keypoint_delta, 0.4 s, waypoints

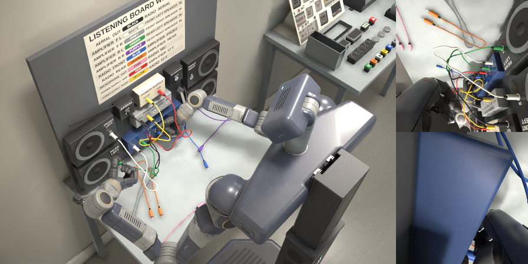R -147 1469 1144, -90 20 -39, 19 98 6, 0, tips 15 36 105, 18 57 109, 7 45 62, -10 43 56, -22 42 50. L -230 1241 853, 4 -12 99, -39 -91 -10, 12, tips 18 -28 106, 18 -67 108, 7 -44 74, -10 -40 66, -21 -39 59. Base. Camera 1571, 2 79 62, 100 -2 0

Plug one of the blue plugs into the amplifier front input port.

R497497505501504498499495497t505516491i504482488m500500500r500500501l501500500 L499500500503505500499497499t500500500i500500499m500500500r500500500l500500500 B500500500
